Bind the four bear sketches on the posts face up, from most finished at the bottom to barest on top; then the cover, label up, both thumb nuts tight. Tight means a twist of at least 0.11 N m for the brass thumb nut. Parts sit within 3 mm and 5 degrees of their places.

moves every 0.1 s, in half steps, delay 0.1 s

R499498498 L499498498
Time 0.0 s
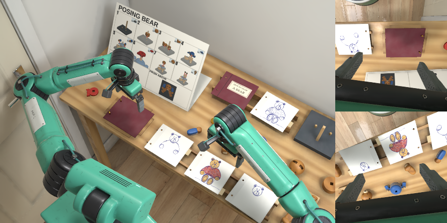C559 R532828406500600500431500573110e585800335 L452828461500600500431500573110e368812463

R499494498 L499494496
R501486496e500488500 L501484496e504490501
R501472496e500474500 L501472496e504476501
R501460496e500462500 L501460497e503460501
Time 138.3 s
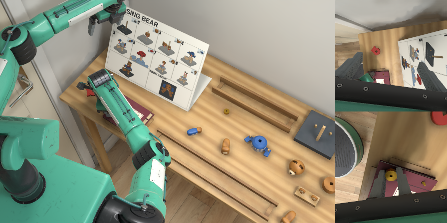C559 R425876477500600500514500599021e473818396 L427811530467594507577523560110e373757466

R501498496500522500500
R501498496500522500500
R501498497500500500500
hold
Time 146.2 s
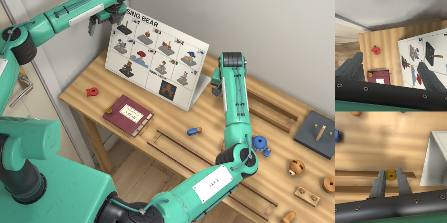C559 R536845478493600503404492526022e538794382 L427810530467594507577523560110e372757466

R432396507513408512500
R425418506514400510500
R418444504516398509500
R413470501517398507500
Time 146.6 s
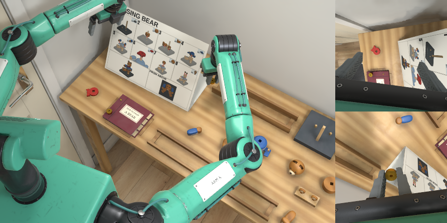C559 R521828479483598505411486457022e538789385 L427810530467594507577523560110e372757466

R409494501518398504500
R403514501518396502500
R397530503518396502500e463506533
R393542504517398500500
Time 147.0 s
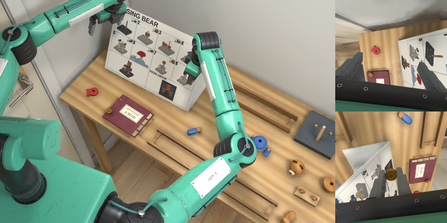C559 R502830480478598502464494407022e533790389 L427810530467594507577523560110e372757466

R391548503517402500500
R387556500515406501500
R389558500515410501500
R391560499516412498500
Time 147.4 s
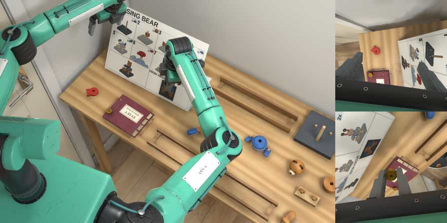C559 R479842482478597497531504405022e523794395 L427811530467594507577523560110e372757466

R394558502516414498500
R393558504516414496500
R391552510514412493500
R390546514516408490500
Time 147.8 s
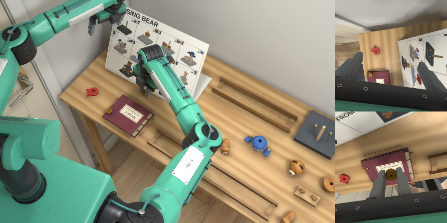C559 R456854483483598495581511443022e507797402 L427811530467594507577523560110e372757466

R397536522516412486500e397480546
R413530531515418484500
R437520531513434483500
R461516522509456488500
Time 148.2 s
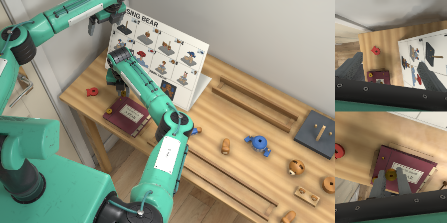C559 R438862490497600498600503498022e487793410 L427811530467594507577523560110e372757466

R483516512506478494500
R496520501503492497500
R499516496
hold
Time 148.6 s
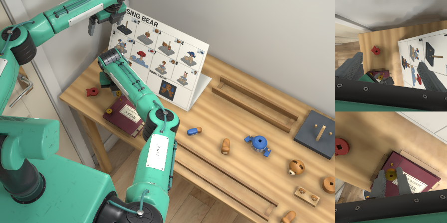C559 R436866492500600500600500508022e481793411 L427811530467594507577523560110e373757466

hold
hold
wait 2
R503498497
R505498496
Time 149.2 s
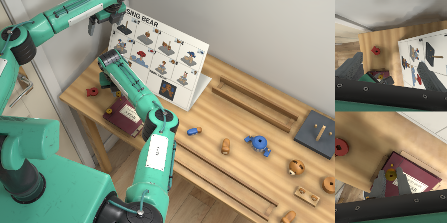C559 R435866492500600500600500508022e481793411 L427811530467594507577523560110e372757466

hold
hold
hold
R501500497
R503504497
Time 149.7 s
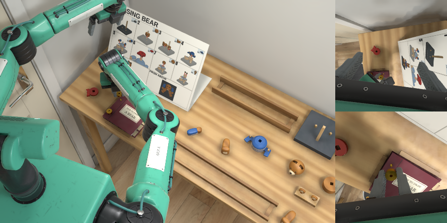C559 R436866492500600500600500508022e481793411 L427811530467594507577523560110e373757466

R503508497
R503510497
R501510497
R501508497
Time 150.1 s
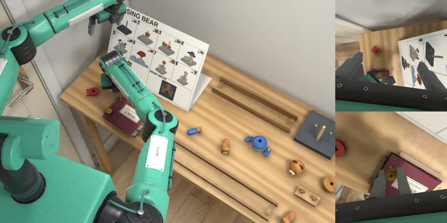C559 R436869492500600500600500508022e480794411 L427811530467594507577523560110e373757466

R501508496
R502508495
R503508497
R501508497
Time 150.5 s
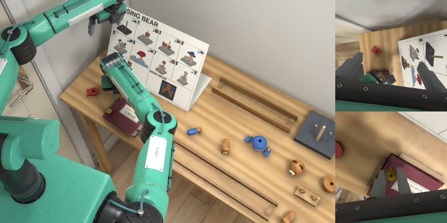C559 R437871492500600500600500508022e479795410 L427811530467594507577523560110e373757466

R501510497
R501510497
R503508497
R501508496
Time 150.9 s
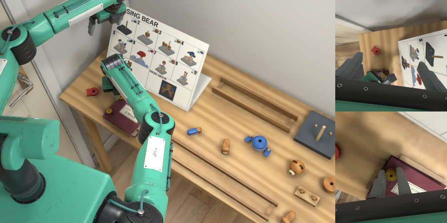C559 R437873492500600500600500508022e478796410 L427811530467594507577523560110e373757466

R501498497
hold
hold
hold
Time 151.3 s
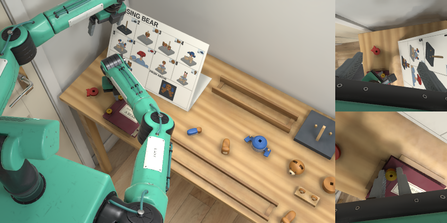C559 R437873492500600500600500508022e477796410 L427811530467594507577523560110e373757466

hold
hold
hold
R501500496
R501502496
R501504496
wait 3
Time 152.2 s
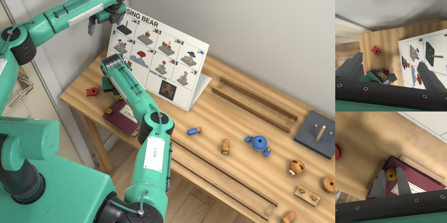C559 R436873492500600501600500508022e477796410 L427811530467594507577523560110e373757466

R503504497
R502504495
hold
R500504494
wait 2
R499504496
hold
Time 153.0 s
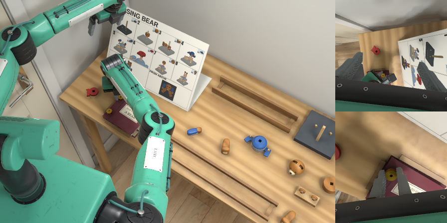C559 R436873492500600501600500508022e477796410 L427811530467594507577523560110e373757466

R499504498
hold
R502504499
R504502499
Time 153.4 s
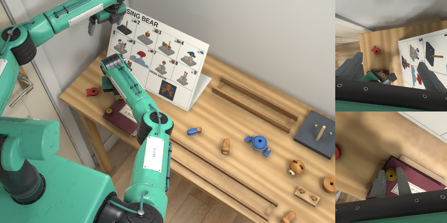C559 R436873492500600500600500508022e476795410 L427810529467594507577523560110e373757466

hold
R505504496
hold
R507504495
